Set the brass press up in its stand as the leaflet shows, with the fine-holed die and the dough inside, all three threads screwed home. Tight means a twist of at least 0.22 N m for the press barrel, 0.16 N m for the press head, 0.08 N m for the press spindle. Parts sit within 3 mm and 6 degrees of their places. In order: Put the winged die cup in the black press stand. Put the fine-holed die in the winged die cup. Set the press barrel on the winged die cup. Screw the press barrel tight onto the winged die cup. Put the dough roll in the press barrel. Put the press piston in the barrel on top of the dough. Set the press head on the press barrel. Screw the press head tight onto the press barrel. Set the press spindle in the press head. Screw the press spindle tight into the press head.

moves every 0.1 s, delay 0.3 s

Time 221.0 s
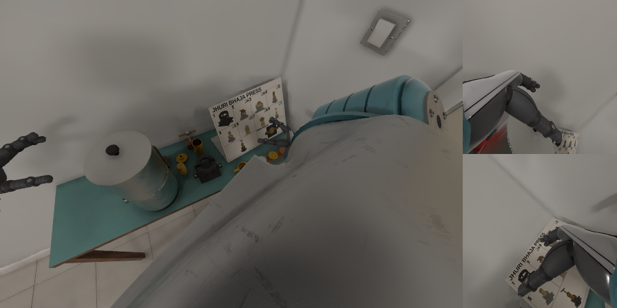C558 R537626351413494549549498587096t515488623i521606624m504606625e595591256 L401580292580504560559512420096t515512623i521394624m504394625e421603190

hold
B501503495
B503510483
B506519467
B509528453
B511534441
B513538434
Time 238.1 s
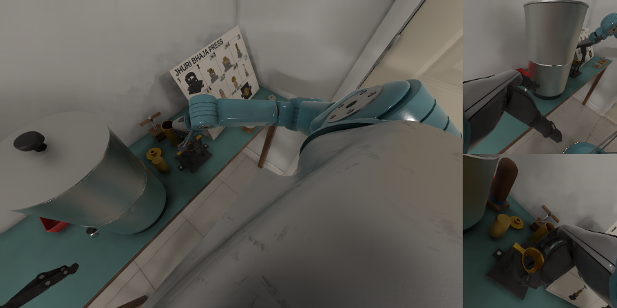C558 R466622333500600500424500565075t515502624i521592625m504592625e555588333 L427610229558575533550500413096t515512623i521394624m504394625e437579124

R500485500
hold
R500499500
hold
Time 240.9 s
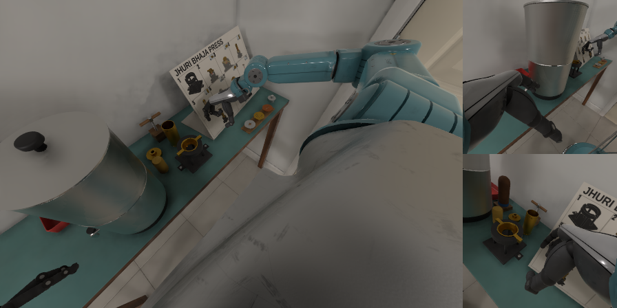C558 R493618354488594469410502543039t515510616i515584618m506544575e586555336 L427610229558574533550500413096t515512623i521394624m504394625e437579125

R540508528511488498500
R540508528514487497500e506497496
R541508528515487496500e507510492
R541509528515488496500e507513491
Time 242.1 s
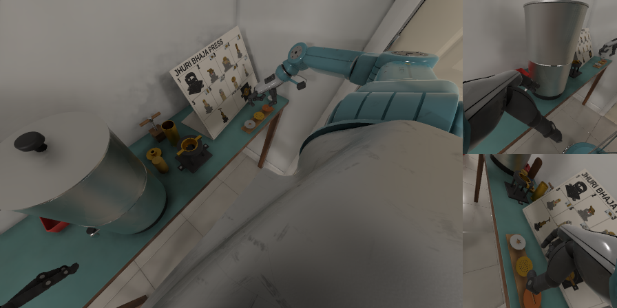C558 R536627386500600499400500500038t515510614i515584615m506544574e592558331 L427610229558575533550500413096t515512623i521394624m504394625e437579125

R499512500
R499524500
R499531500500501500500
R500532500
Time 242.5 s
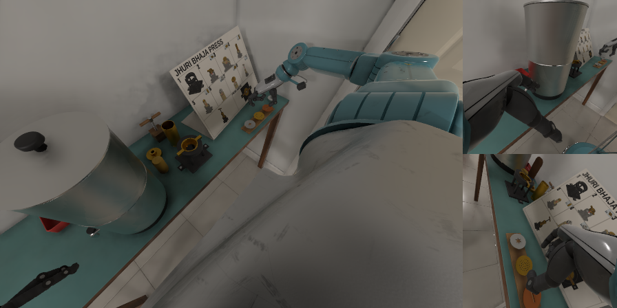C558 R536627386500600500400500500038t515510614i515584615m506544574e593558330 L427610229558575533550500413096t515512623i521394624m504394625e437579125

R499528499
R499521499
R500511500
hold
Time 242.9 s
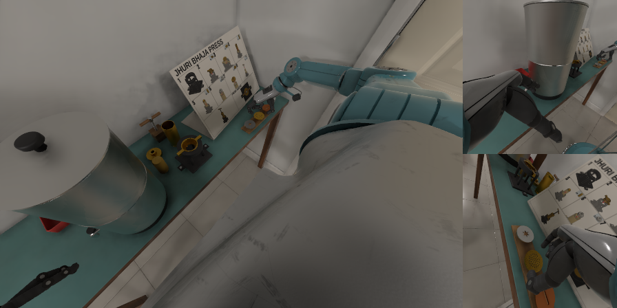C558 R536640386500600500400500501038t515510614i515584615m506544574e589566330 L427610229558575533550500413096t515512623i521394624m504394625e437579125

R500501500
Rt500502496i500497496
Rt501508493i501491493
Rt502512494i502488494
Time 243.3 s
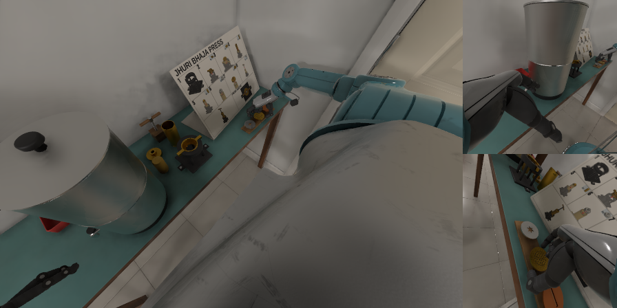C558 R536644386500600500400500501038t515510614i515584615m506544574e587570330 L427610229558575533550500413096t515512623i521394624m504394625e437579125

Rt502511496i502490497
Rt500499500i500503500
Rt499500500i499500500m500500499
Rt499501500m500500497
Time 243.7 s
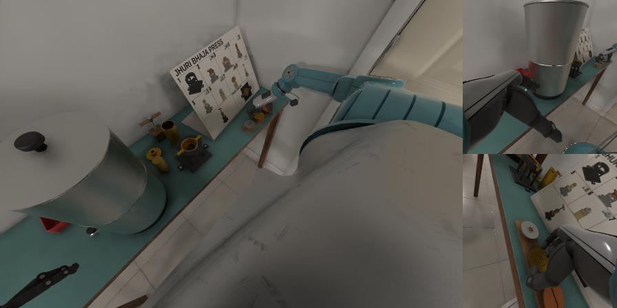C558 R536644386500600500400500501027t516518608i516575609m506544574e587570330 L427610229558575533550500413096t515512623i521394624m504394625e437579125

Rt500503499i500497498
Rm500500497
Rt501505498i501496498m500500497
hold
Rm500500498
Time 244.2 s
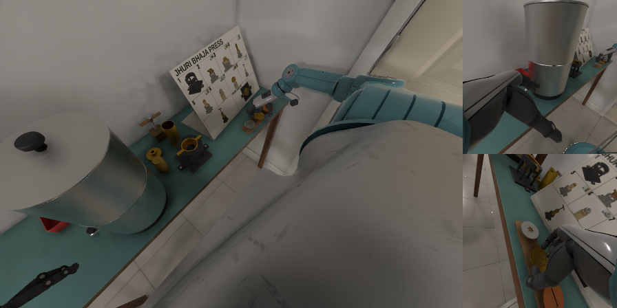C558 R536644386500600500400500501027t516518608i516576608m506544571e587570330 L427610229558575533550500413096t515512623i521394624m504394625e437579125

hold
hold
hold
hold
hold
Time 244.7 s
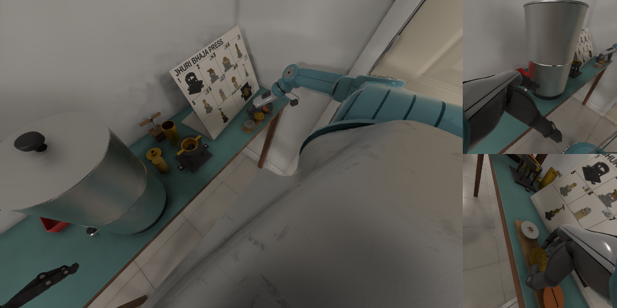C558 R536644386500600500400500501027t517518607i516576608m506544568e587570330 L427610229558575533550500413096t515512623i521394624m504394625e437579125

R500499500
hold
R500498500
hold
R500498500
R500498500
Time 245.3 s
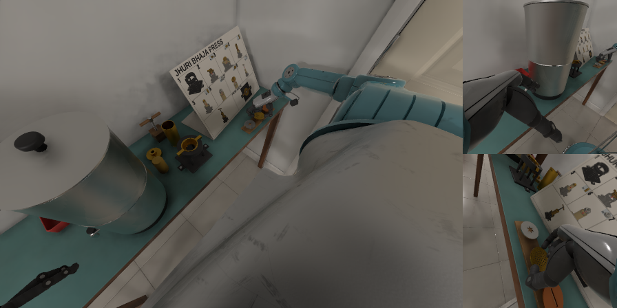C558 R536644386500600500400500501027t517518607i516576608m506544568e587570330 L427610229558575533550500413096t515512623i521394624m504394625e437579125

R500496500
R500496500
R500497500
hold
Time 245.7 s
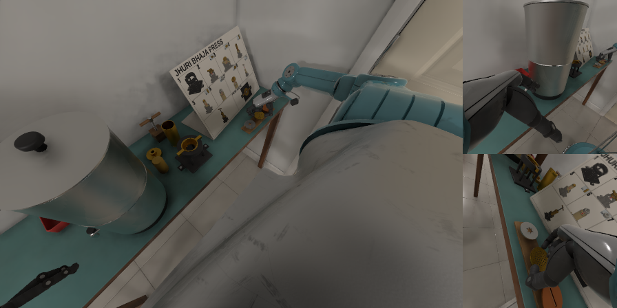C558 R536643386500600500400500501027t517518607i516576608m506544568e588569330 L427610229558575533550500413096t515512623i521394624m504394625e437579125

hold
hold
R496488497500498500500
R490477493500495500500e506480504
R478474484500491500500e504478506
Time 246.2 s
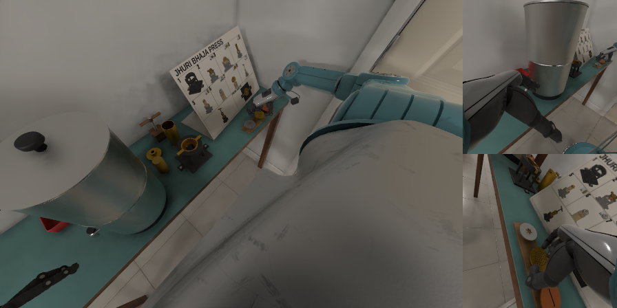C558 R536642386500600500400500501027t517518607i516576608m506544568e588569330 L427610229558575533550500413096t515512623i521394624m504394625e437579125

R467477476500488500500
R461482470499487500500
R459486468499488501500
R458488467500489501500
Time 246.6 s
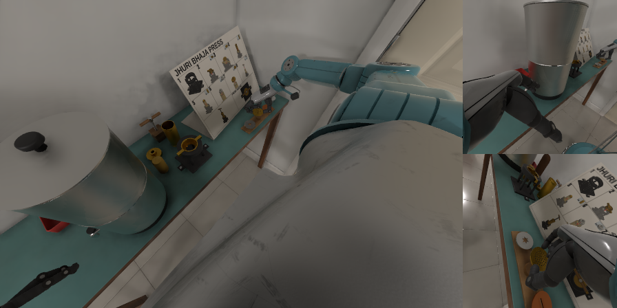C558 R531635383500600500400500494027t517518607i516576608m506544568e590563331 L427610229558575533550500413096t515512623i521394624m504394625e437579125

R458489467500489501500
R458489468500490500500
R459489468499490500500
R459489468499488501500
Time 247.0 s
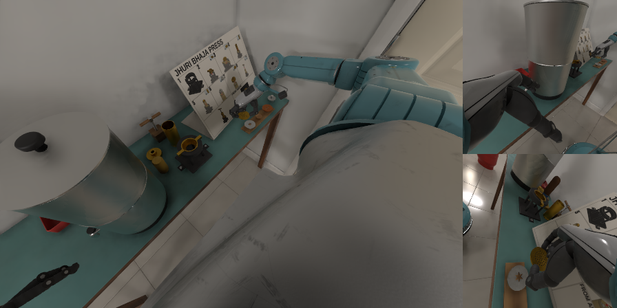C558 R514629370500600500403500477027t517518607i516576608m506544568e588562333 L427610229558575533550500413096t515512623i521394624m504394625e437579125

R459489467500486501500
R458488468500485500500
R458488468500484500500
R458488469499483501500
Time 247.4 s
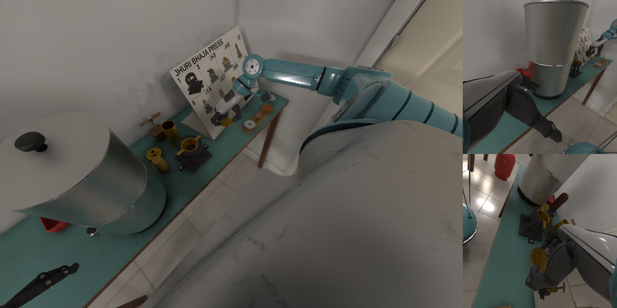C558 R497624356500600500408500462027t517518607i516576608m506544568e580569335 L427610229558575533550500413096t515512623i521394624m504394625e437579125

R460490469499482501500
R465495473500483500500
R471501478500486500500
R482509486500489500500
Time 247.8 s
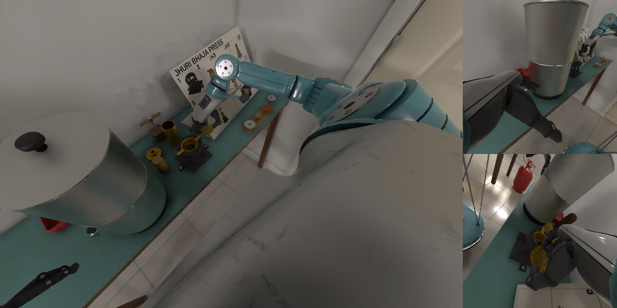C558 R479619343500600500419500441027t517518607i516576608m506544568e564578338 L427610229558575533550500413096t515512623i521394624m504394625e437579125

R491515493500493501500
R497511498500497501500
R500504499500499500500
hold
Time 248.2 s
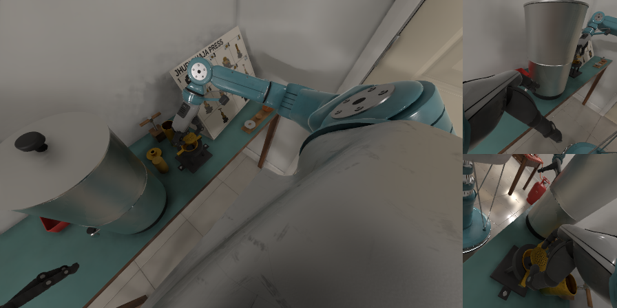C558 R467619333500600500433500426027t517518607i516576608m506544568e549583338 L427610229558575533550500413096t515512623i521394624m504394625e437579125

R500500500
hold
hold
R499501501
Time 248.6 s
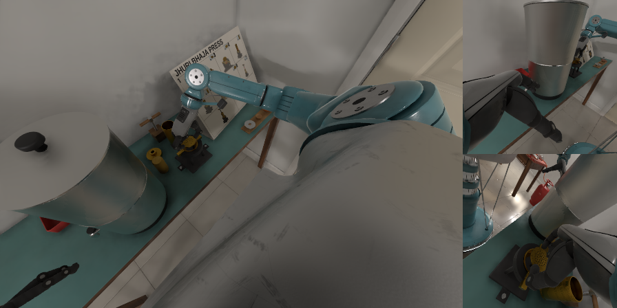C558 R467622333500600500436500424027t517518607i516576608m506544568e548584337 L427610229558575533550500413096t515512623i521394624m504394625e437579125

R499503501
R499504501
R500504500
R500504500
R500505500
R500505500
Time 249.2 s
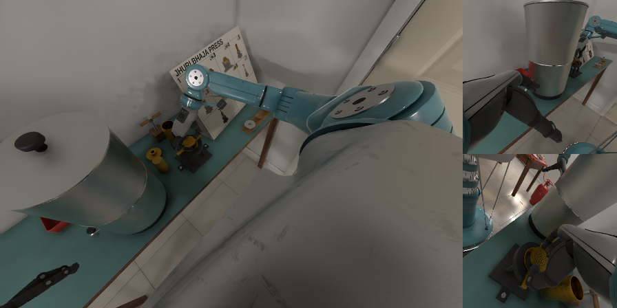C558 R466623333500600500435500424027t517518607i516576608m506544568e547584337 L427610229558575533550500413096t515512623i521394624m504394625e437579125

R500503500t499502500i500497500
R500501500t500499500i500499500
Ri500501500
Rt500498500i500502499
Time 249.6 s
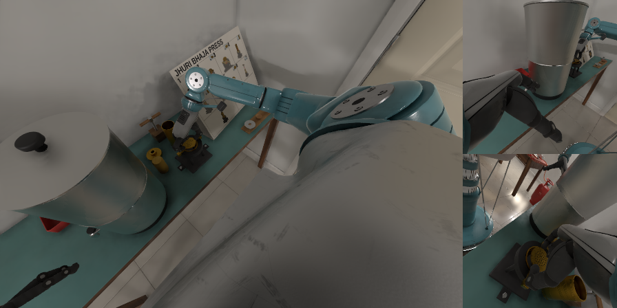C558 R466625333500600500436500424027t517518607i516576608m506544568e547585337 L427610229558575533550500413096t515512623i521394624m504394625e437579125

Rt499496503i499505503m500500501
Rt499496504m500500504
Rt499497503m500500505
Rm500500504
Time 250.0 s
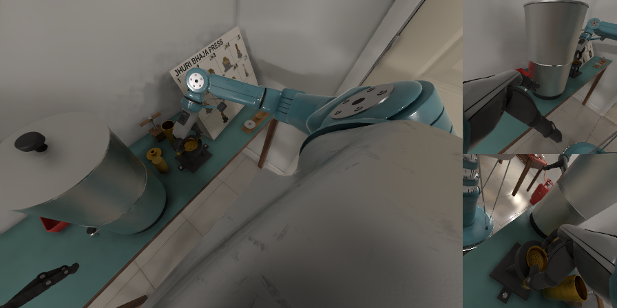C558 R466626333500600500435500424028t517517607i516577608m506544568e547585336 L427610229558575533550500413096t515512623i521394624m504394625e437579125

hold
Rm500500502
hold
hold
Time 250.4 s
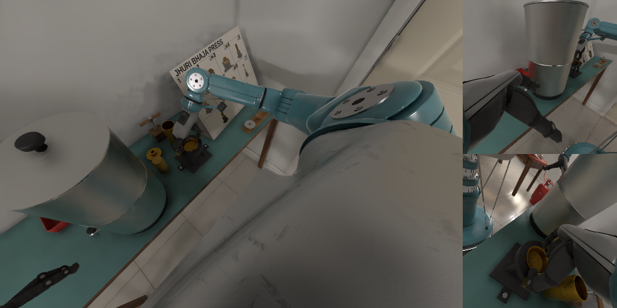C558 R466626333500600500435500424034t515513610i515581611m506544573e547585336 L427610229558575533550500413096t515512623i521394624m504394625e437579125

R500489500
R500479500
R500473500
R500476500
R500485500
hold
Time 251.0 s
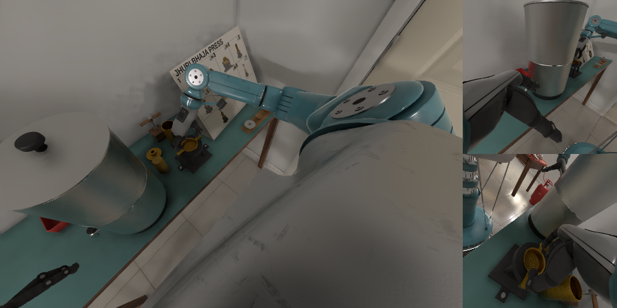C558 R466621333500600500435500424034t515513611i515581611m506544574e547584337 L427610229558575533550500413096t515512623i521394624m504394625e437579125

R500499500
hold
hold
Ri500501502
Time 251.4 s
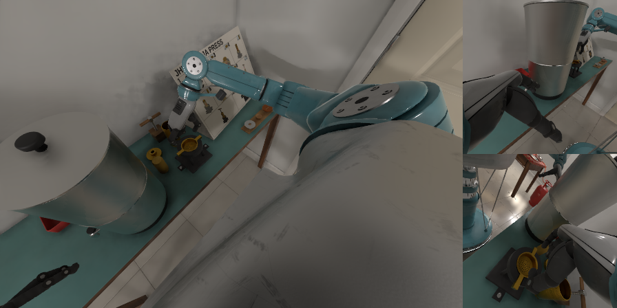C558 R466615333500600500435500424034t515513611i515581611m506544574e547582339 L427610229558575533550500413096t515512623i521394624m504394625e437579125

Rt501496506i500506508m499501511
Rt502488512i502515513m498509532
Rt501480512i504520510m498538546
Rt498481506i505515504m499559536
Rt500488500i504507500m500551516
Rt499495499i502502500m500524501
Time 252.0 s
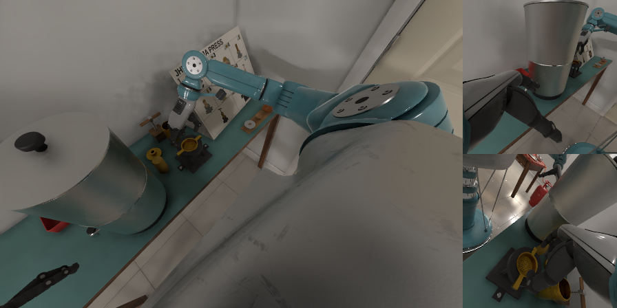C558 R466615333500600500435500424044t517508617i515590620m506544589e546581339 L427610229558575533550500413096t515512623i521394624m504394625e437579125

Ri501501500m500509499
hold
hold
R495498505500505500500t500503501i500496501m500494500
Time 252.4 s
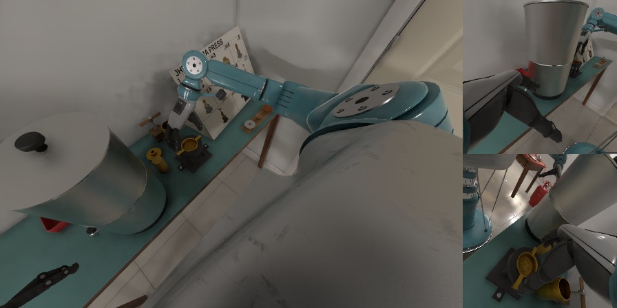C558 R466615333500600500435500424096t516489623i521605624m504603625e546581339 L427610229558575533550500413096t515512623i521394624m504394625e437579125

R489495510500510500500t500509501i500491501m500488500
R483492514500515500500t500511501i500487501m500487500
R481492516500518500500t500511500i500493500m500495500
R480491517500519500500t500504500i500496500m500496500
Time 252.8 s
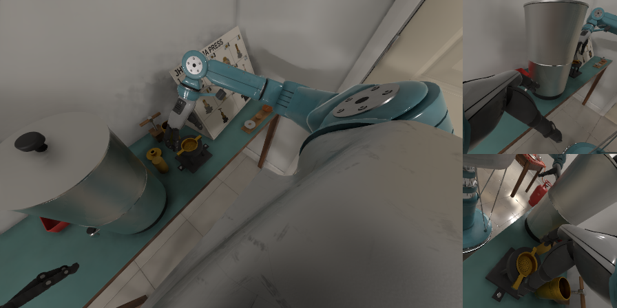C558 R466614334500600500434500425096t515489623i521604625m504605625e546581339 L427610229558575533550500413096t515512623i521394624m504394625e437579125

R480491517500519500500i500499500m500499500
R480491517500519500500t500505500i500496500m500496500
R480491517500518501500t500502500i500499500m500498500
R480491517501518500500t500503500i500499500
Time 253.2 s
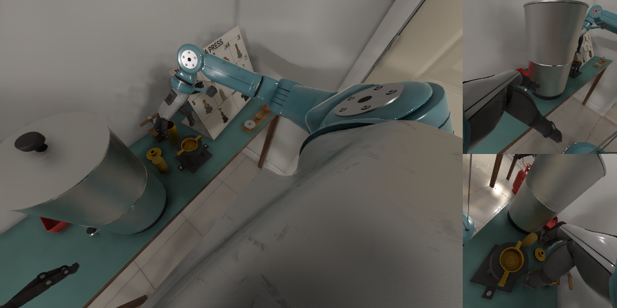C558 R458611340500600500418500443077t515501624i521593626m504593625e542580339 L427610229558575533550500413096t515512623i521394624m504394625e437579125

R481492516501517500500t500499500
R485494513500514500500
R489495510500511501500
R493497505501506501500
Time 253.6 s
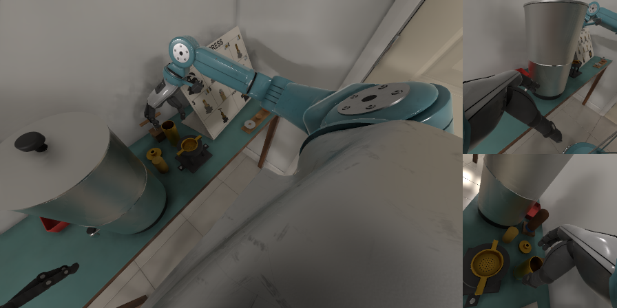C558 R450607347500600499406500467072t515504624i521590626m504590625e537579340 L427610229558575533550500413096t515512623i521394624m504394625e437579125

R497499501501502500500
R500500500
hold
hold
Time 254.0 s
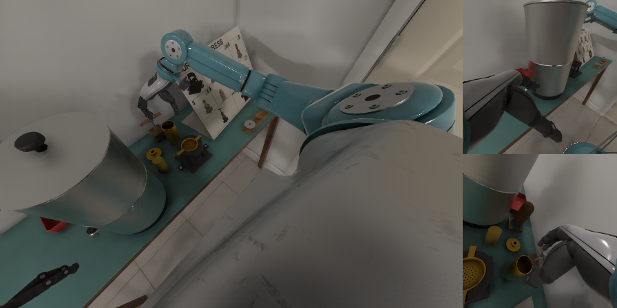C558 R444605352500600500401500483072t515503624i521590626m504590625e533578340 L427610229558575533550500413096t515512623i521394624m504394625e437579125

hold
R500512500
R500525500
R500533500
R500533500
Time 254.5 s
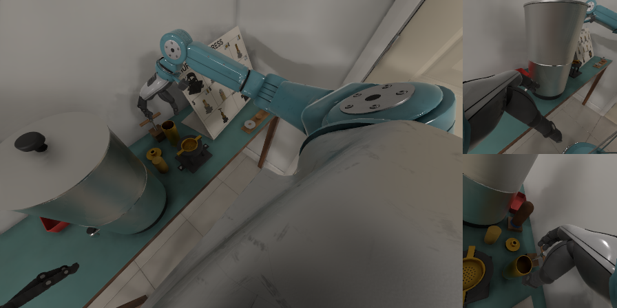C558 R444605352500600500401500483072t515503624i521590626m504590625e533578340 L427610229558575533550500413096t515512623i521394624m504394625e437579125

R499528499
R499521499
R500512500
hold
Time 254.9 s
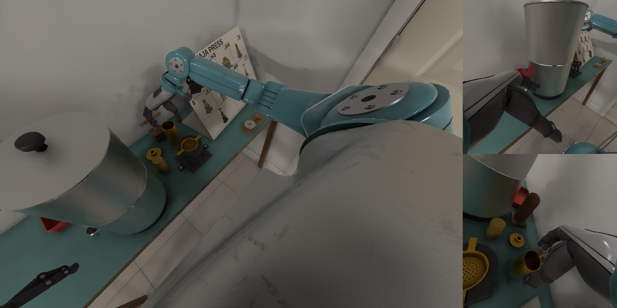C558 R444617352500600500401500483072t515503624i521590626m504590625e534582338 L427610229558575533550500413096t515512623i521394624m504394625e437579125

R500500500
Rt500502500i500498500m500497500
Rt500508500i500492500m500492500
Rt500512500i500489500m500488500
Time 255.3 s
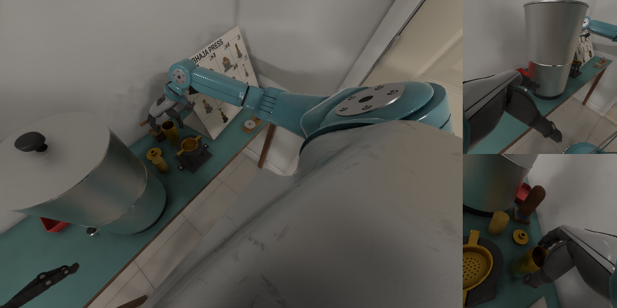C558 R444623352500600500401500483072t515503624i521590626m504590625e534584336 L427610229558575533550500413096t515512623i521394624m504394625e437579125

Rt500511500i500489500m500488500
Rt500510500i500488500m500488500
Rt500510500i500493500m500497500
Rt500499500i500499500
Rt500513498i500492498m500496499
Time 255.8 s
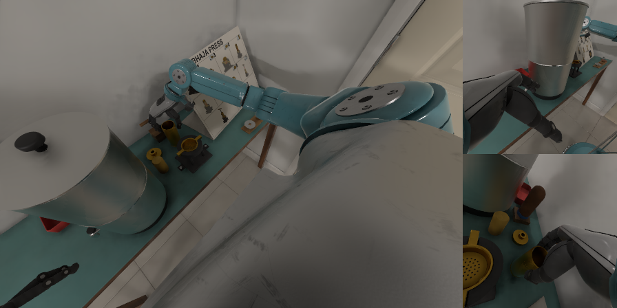C558 R444623351500600500401500483051t516514625i521580626m504579625e534584336 L427610229558575533550500413096t515512623i521394624m504394625e437579125

Rt502527493i500481495m500489497
Rt503537488i499475493m500486496
hold
Rt503538487i499473492m501484495
hold
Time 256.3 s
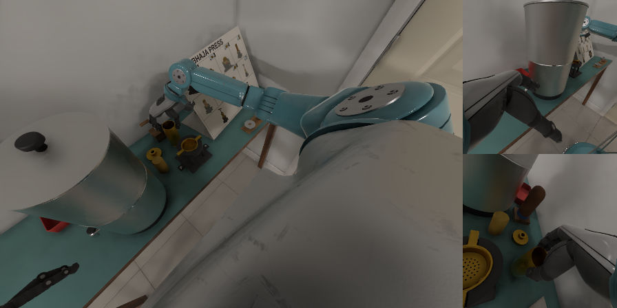C558 R444623351500600500401500483043t515517624i521575625m504575625e534584336 L427610229558575533550500413096t515512623i521394624m504394625e437579125

hold
Rt503536488
Rt503535489i498475493m501485496
R501492500t503533490i498477494m501486496
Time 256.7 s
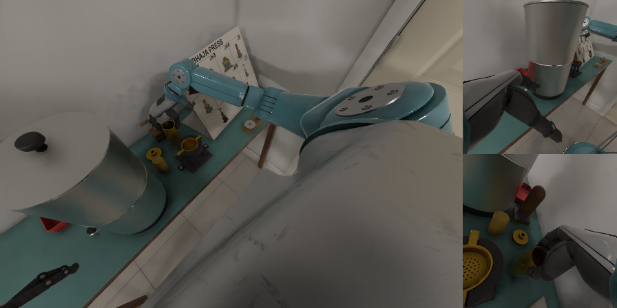C558 R444623351500600500401500483041t516519624i522574625m504575625e534584336 L427610229558575533550500413096t515512623i521394624m504394625e437579125

R502479500t503532490
R505467499500497501500t503531491i498478494m501487496
R511461497500490501500t502530492i498479495
R516461494500484500500m500488497
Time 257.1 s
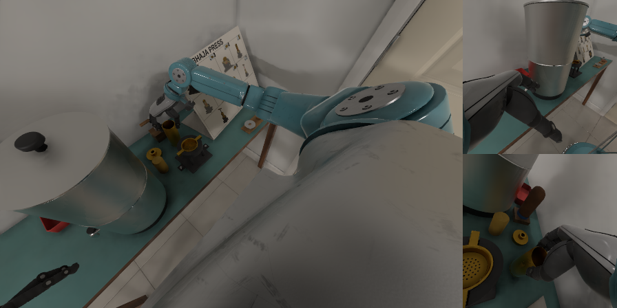C558 R445621351500600500401500483041t516518625i522574625m504575625e535584336 L427610229558575533550500413096t515512623i521394624m504394625e437579124

R519463489500482500500t502530492i499480495
R521468482499481500500
R522472476499481500500
R523477473500481499500t502529492
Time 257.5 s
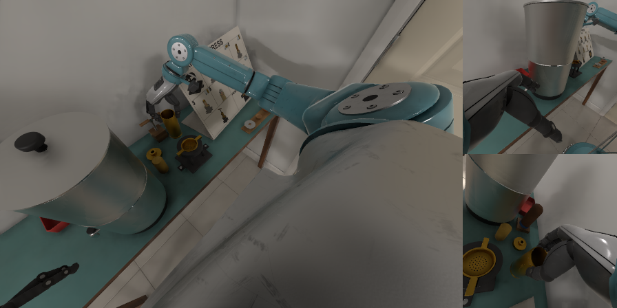C558 R450606350500600500405500468042t516518625i521574626m504574625e536579340 L427610229558575533550500413096t515512623i521394624m504394625e437579124

R524483473500482499500e512493505
R523491477499482500500
R519500482499483500500
R512507488499486500500
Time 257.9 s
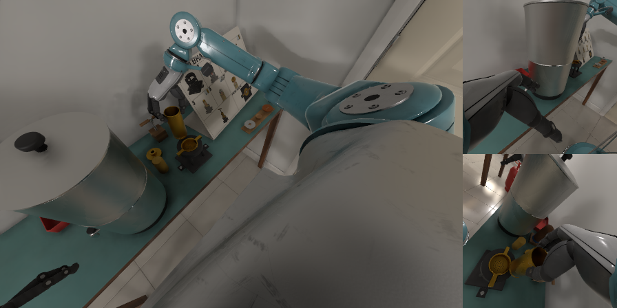C558 R459595340500600501417500444042t516518624i521574626m503574626e540575342 L427610229558574533550500413096t515512623i521394624m504394625e437579125

R506513495500489499500
R502512498500493499500
hold
hold
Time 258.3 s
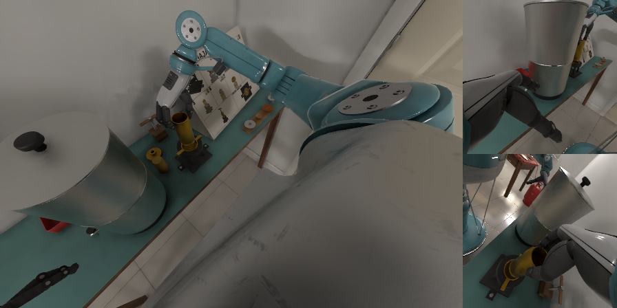C558 R466596333499600500432499427042t516518624i521574626m503574626e544575343 L427610229558574533550500413096t515512623i521394624m504394625e437578124

R500499500
hold
hold
R499500500
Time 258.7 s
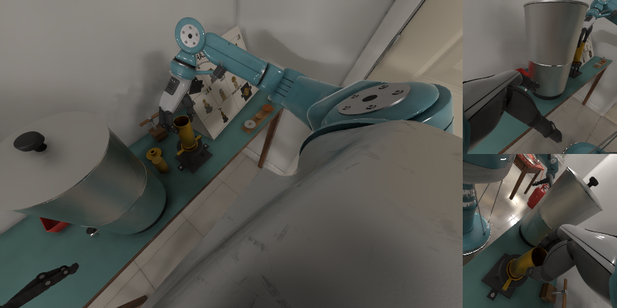C558 R466598333500600500435500424042t516518624i521574626m503574626e544576342 L427610229558575533550500413096t515512623i521394624m504394625e437578124

R498501500
R498503500
R499504500
R500504500
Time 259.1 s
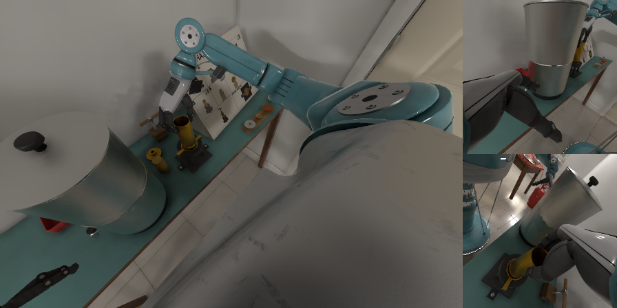C558 R466599333500600500435500424042t516518624i521574626m503574626e544576342 L427610229558575533550500413096t515512623i521394624m504394625e437578124

R501504500
R500504500
R500504500
R500504500
